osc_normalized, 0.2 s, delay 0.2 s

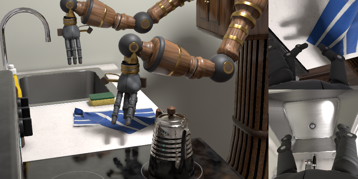R 699 -236 130, 0 0 -100, 0 100 0, 126, tips 0 -75 145, 23 74 147, 0 74 147, -23 74 147. L 599 373 55, 5 2 -100, -51 -86 -4, 30, tips 0 25 145, 23 -103 129, 0 -23 147, -23 -103 129. Camera 938 1718 570, -25 -92 -29, -96 26 -3

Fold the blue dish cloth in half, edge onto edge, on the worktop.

[0.000, 0.000, 0.000, 0.000, 0.000, 0.000, -1.00, 0.000, 0.000, 0.000, 0.000, 0.000, 0.000, 0.000, 0.000, 0.000, 0.000, 0.000, 0.000, -0.004, 0.006, -0.001, 0.001, 0.000, -0.006, 0.52, 0.000, 0.000, 0.000, 0.000, 0.000, 0.000, 0.000, 0.000, 0.000, 0.000, 0.000, 0.000]
